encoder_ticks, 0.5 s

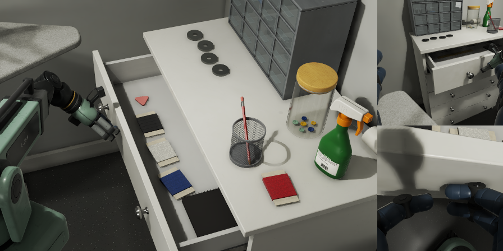R joints -20 72 50 -44 -68 163, 557 -150 861, 36 -55 -75, -65 -73 23, 12, tips 0 -16 129, 12 13 129, -12 14 131. L joints 35 84 175 85 -101 -12, 630 289 1110, 40 -91 -7, -92 -39 -10, 126, tips 0 75 145, 12 -74 147, -12 -74 147. Torso joints 680. Camera -382 -784 2002, 65 28 -70, 42 -90 3
1819,2866,50,1547,1275,3899,12,0,-16,129,12,13,129,-12,14,131,2449,3004,175,3012,897,1907,126,0,75,145,12,-74,147,-12,-74,147,680

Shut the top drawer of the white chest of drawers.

1939,2866,106,1470,1361,3847,13,0,-16,129,12,15,131,-12,14,130,2448,3004,176,3012,897,1906,126,0,75,145,12,-74,147,-12,-74,147,680
